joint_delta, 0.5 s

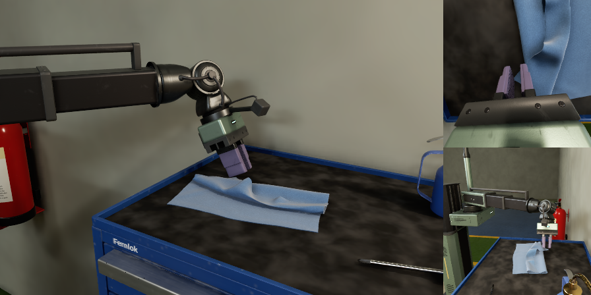R joints 30 155 155 -23 -76 -125, 667 -439 989, 2 -44 -90, -99 -12 4, 15. Torso joints 683. Camera 18 -811 1277, 80 51 -31, 54 -84 0

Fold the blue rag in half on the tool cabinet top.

R519507507575457469494
